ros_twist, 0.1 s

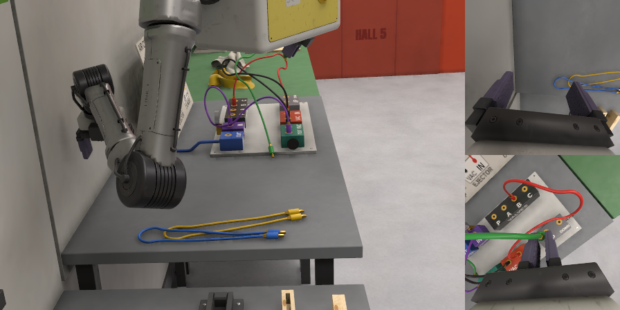R 416 -690 232, 57 5 -82, 9 -100 0, 13. L 308 222 188, 13 -20 -97, -86 -51 -1, 94. Base. Camera -772 1081 665, 60 -72 -35, -78 -62 -6

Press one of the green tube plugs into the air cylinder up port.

right_twist: {linear: {x: 0.006, y: -0.003, z: -0.148}, angular: {x: 0.00, y: 0.00, z: 0.00}}
right_gripper: {position: 0.000}
left_twist: {linear: {x: 0.000, y: 0.000, z: 0.000}, angular: {x: 0.00, y: 0.00, z: 0.00}}
left_gripper: {position: 0.094}
cmd_vel: {linear: {x: 0.000, y: 0.000}, angular: {z: 0.00}}
